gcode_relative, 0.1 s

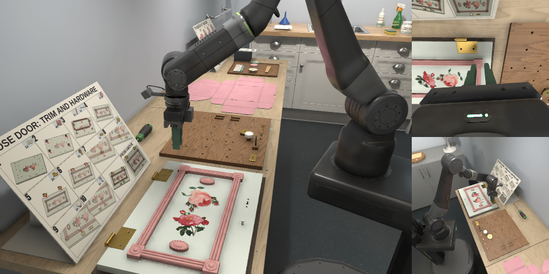R 514 292 96, 2 1 -100, 44 -90 0, 18. Base. Camera -24 922 545, 51 -73 -46, -82 -57 0

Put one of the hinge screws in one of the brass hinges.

G91 G1 X-7.8 Y-21.0 Z0.0 A0.0 B0.1 C0.9 S17.9
